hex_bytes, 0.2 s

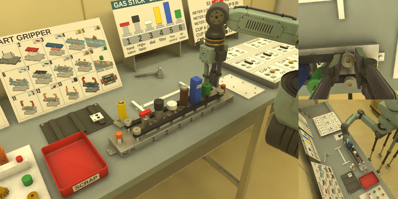R 209 449 789, 0 100 0, 86 0 50, 22. Base. Camera 526, -2 55 84, 100 4 0

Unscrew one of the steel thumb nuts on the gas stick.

7FF80A8007FF7FF7CBB08800800800
